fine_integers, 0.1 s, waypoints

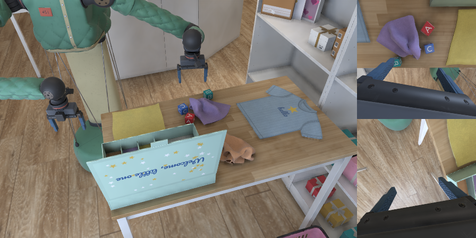R 695 124 134, 0 0 -100, 0 100 0, 110. L 458 668 180, 0 0 -100, 0 -100 0, 110. Base. Camera 1563 597 962, -73 -1 -68, 3 100 -4
69515,12406,13359,-7,-31400,-8,11000,45829,66776,18012,-31406,11,23,11000,0,0,0

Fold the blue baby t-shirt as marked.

69558,12600,13289,-6,-31401,30,11000,45916,67031,17808,-31431,-3,15,11000,1845,5060,644
